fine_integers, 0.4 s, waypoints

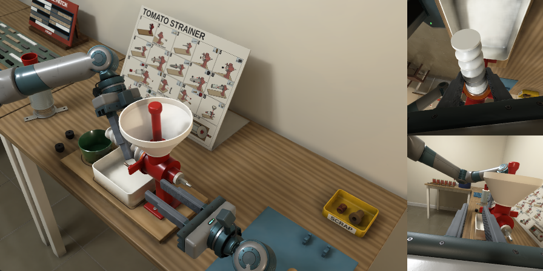R 487 -54 218, 0 100 -1, 100 0 0, 35. L 587 132 153, -22 -66 -72, 95 2 -30, 51. Base. Camera 93 -508 888, 58 49 -65, 65 -76 2
48737,-5388,21791,-12177,-12098,-12070,3451,58662,13240,15272,17598,20081,-9885,5102,0,0,0

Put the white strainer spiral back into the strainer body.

48718,-5379,21804,-12178,-12100,-12069,3451,58641,12410,15366,17531,19977,-10011,4105,-2,6,1
